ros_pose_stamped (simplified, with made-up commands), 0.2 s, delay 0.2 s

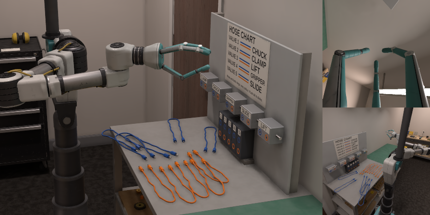R 386 -662 593, 90 -44 3, 4 15 99, 44, tips 0 -30 198, 24 14 198, -24 14 198. Base. Camera -233 -2191 1025, 28 90 -34, 96 -29 1
pose: {position: {x: 0.3861, y: -0.6623, z: 0.5931}, orientation: {x: 0.562, y: 0.410, z: 0.331, w: 0.637}}
gripper: {position: 0.0439}
thumb: {thumb_x: 0.0000, thumb_y: -0.0303, thumb_z: 0.1981}
index: {index_x: 0.0239, index_y: 0.0135, index_z: 0.1976}
middle: {middle_x: -0.0236, middle_y: 0.0137, middle_z: 0.1976}
base: {forward: 0.0000, left: 0.0000, turn_left: 0.000}

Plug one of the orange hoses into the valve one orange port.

pose: {position: {x: 0.4498, y: -0.5716, z: 0.4758}, orientation: {x: 0.540, y: 0.506, z: 0.356, w: 0.571}}
gripper: {position: 0.0596}
thumb: {thumb_x: 0.0000, thumb_y: -0.0363, thumb_z: 0.1991}
index: {index_x: 0.0316, index_y: 0.0180, index_z: 0.1995}
middle: {middle_x: -0.0315, middle_y: 0.0177, middle_z: 0.1993}
base: {forward: 0.0000, left: -0.0001, turn_left: 0.000}
